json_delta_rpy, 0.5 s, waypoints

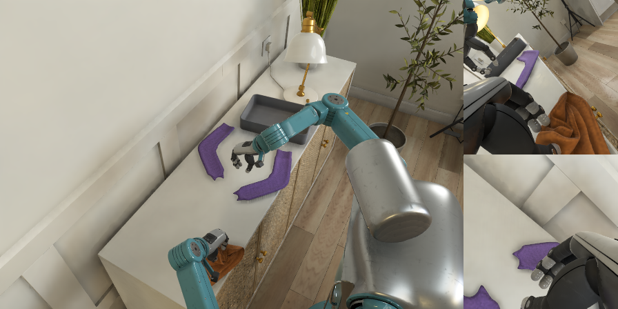R 546 -256 108, 0 0 -100, 96 -29 0, 23, tips 15 28 125, 21 66 125, 4 66 125. L 525 53 44, -2 -14 -99, 17 97 -14, 27, tips 15 -26 124, 21 -67 125, 4 -69 125. Base. Camera 296 571 1063, 23 -66 -72, -94 -33 0

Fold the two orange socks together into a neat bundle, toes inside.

{"right": {"position": {"x": 0.1, "y": 0.2, "z": 0.4}, "grip": 0.25, "thumb": {"thumb_x": 0.0, "thumb_y": -0.6, "thumb_z": 0.3}, "index": {"index_x": 0.2, "index_y": -0.5, "index_z": 0.6}, "middle": {"middle_x": 0.0, "middle_y": 0.2, "middle_z": 0.1}}, "left": {"position": {"x": 17.8, "y": 66.4, "z": -0.6}, "rotation": {"roll": 0.5, "pitch": 0.2, "yaw": 0.0}, "grip": 0.00, "thumb": {"thumb_x": 2.5, "thumb_y": -24.3, "thumb_z": -7.4}, "index": {"index_x": -0.5, "index_y": 15.2, "index_z": -4.6}, "middle": {"middle_x": 0.0, "middle_y": 9.2, "middle_z": -2.7}}, "base": {"forward": -0.1, "left": 0.1, "turn_left": 0.0}}
